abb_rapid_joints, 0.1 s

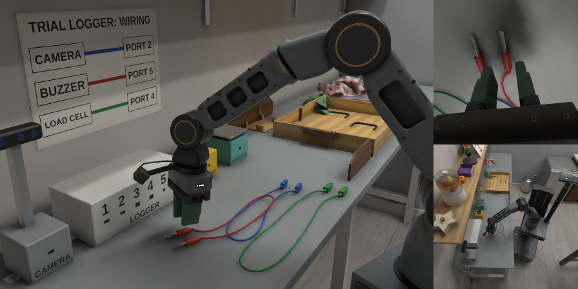R joints 53 31 97 6 49 -52, 368 -386 48, 11 -1 -99, -9 -100 0, 28. Torso joints 455. Base. Camera 753 266 481, -54 -77 -34, -81 58 0
MoveAbsJ [53.2,30.7,96.6,6.3,48.6,-52.0], vmax, fine, tool0;
g_MoveTo 28.3;
Set_torso [455.1];
Set_base [0.0,0.0,0.0];

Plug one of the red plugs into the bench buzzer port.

MoveAbsJ [54.0,33.0,98.1,8.4,44.1,-54.6], vmax, fine, tool0;
g_MoveTo 27.9;
Set_base [0.1,0.0,0.0];
